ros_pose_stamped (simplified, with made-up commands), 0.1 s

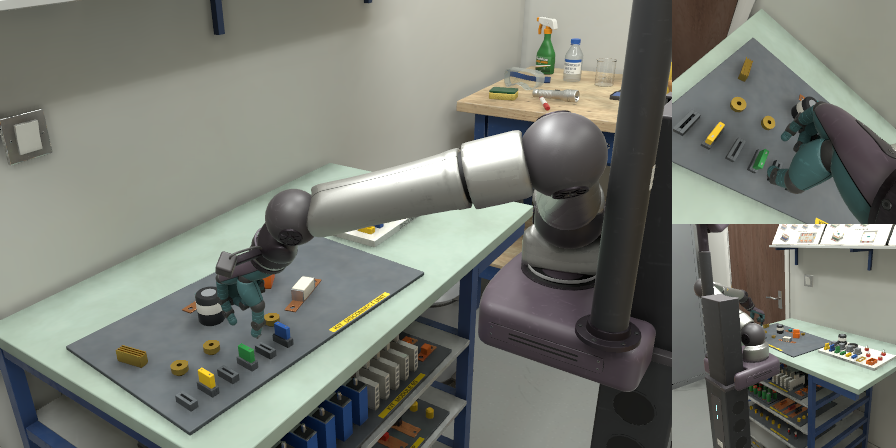R 413 422 82, 0 0 -100, 100 -8 0, 24, tips 15 20 124, 15 74 125, 6 43 74, -10 40 66, -21 39 59. Base. Camera -256 1037 654, 56 -72 -41, -80 -60 -4
pose: {position: {x: 0.4132, y: 0.4223, z: 0.0819}, orientation: {x: 0.733, y: 0.680, z: 0.001, w: 0.002}}
gripper: {position: 0.0238}
thumb: {thumb_x: 0.0151, thumb_y: 0.0198, thumb_z: 0.1244}
index: {index_x: 0.0148, index_y: 0.0740, index_z: 0.1252}
middle: {middle_x: 0.0064, middle_y: 0.0433, middle_z: 0.0741}
ring: {ring_x: -0.0101, ring_y: 0.0400, ring_z: 0.0659}
little: {little_x: -0.0211, little_y: 0.0394, little_z: 0.0592}
base: {forward: 0.0000, left: 0.0000, turn_left: 0.000}

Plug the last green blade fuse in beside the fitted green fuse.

pose: {position: {x: 0.4073, y: 0.4291, z: 0.0709}, orientation: {x: 0.732, y: 0.681, z: 0.000, w: 0.001}}
gripper: {position: 0.0237}
thumb: {thumb_x: 0.0152, thumb_y: 0.0198, thumb_z: 0.1244}
index: {index_x: 0.0147, index_y: 0.0733, index_z: 0.1252}
middle: {middle_x: 0.0062, middle_y: 0.0434, middle_z: 0.0739}
ring: {ring_x: -0.0098, ring_y: 0.0399, ring_z: 0.0653}
little: {little_x: -0.0207, little_y: 0.0391, little_z: 0.0589}
